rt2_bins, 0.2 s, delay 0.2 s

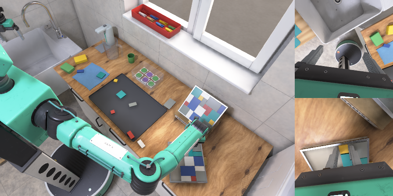R 411 -741 36, 0 0 -100, 51 -86 0, 32. L 348 506 304, 0 0 -100, 59 -80 0, 110. Base. Camera -38 -731 1065, 48 29 -83, 52 -85 0

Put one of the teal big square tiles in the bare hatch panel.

0 129 135 138 128 128 129 182 128 128 128 128 128 128 0 128 128 128
